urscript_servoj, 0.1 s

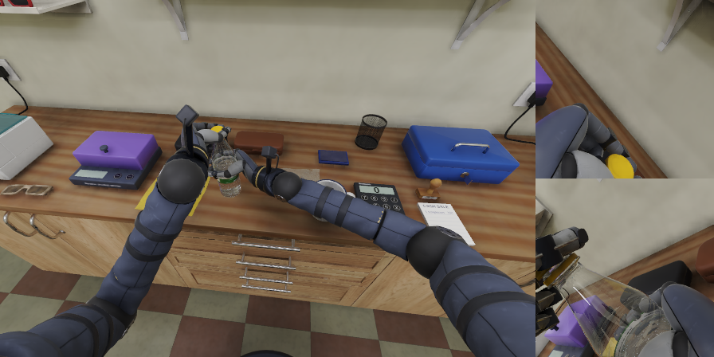R joints 57 11 -78 78 -140 5 -78, 566 211 939, -17 97 -17, 98 17 1, 20, tips 15 19 123, 21 60 122, 4 49 124, -12 57 121, -27 78 109. L joints 23 18 -22 129 -15 -78 112, 587 172 1047, 83 -48 -30, -50 -87 0, 2, tips 18 -31 123, 18 -49 122, 6 -47 61, -10 -43 56, -22 -41 51. Torso joints 655. Camera 130 9 1367, 69 7 -72, 11 -99 0
servoj([0.9963, 0.1965, -1.3635, 1.3667, -2.4512, 0.0953, -1.3634]) # right
rq_move(202) # right
set_thumb([0.015, 0.019, 0.123]) # right
set_index([0.021, 0.060, 0.122]) # right
set_middle([0.004, 0.049, 0.124]) # right
set_ring([-0.012, 0.057, 0.121]) # right
set_little([-0.027, 0.078, 0.109]) # right
servoj([0.3945, 0.3204, -0.3800, 2.2585, -0.2539, -1.3690, 1.9555]) # left
rq_move(250) # left
set_thumb([0.018, -0.031, 0.123]) # left
set_index([0.018, -0.049, 0.122]) # left
set_middle([0.006, -0.047, 0.061]) # left
set_ring([-0.010, -0.043, 0.056]) # left
set_little([-0.022, -0.041, 0.051]) # left
set_torso([0.655])

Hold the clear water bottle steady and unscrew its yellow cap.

servoj([1.0014, 0.1943, -1.3687, 1.3640, -2.4456, 0.1009, -1.3594]) # right
rq_move(246) # right
set_thumb([0.016, 0.041, 0.119]) # right
set_index([0.020, 0.054, 0.121]) # right
set_middle([0.005, 0.036, 0.117]) # right
set_ring([-0.012, 0.053, 0.120]) # right
set_little([-0.027, 0.077, 0.109]) # right
servoj([0.4823, 0.1874, -0.5375, 2.1597, -0.6405, -1.6199, 2.0868]) # left
rq_move(255) # left
set_thumb([0.023, -0.075, 0.098]) # left
set_index([0.025, -0.020, 0.102]) # left
set_middle([0.006, -0.046, 0.063]) # left
set_little([-0.021, -0.041, 0.051]) # left
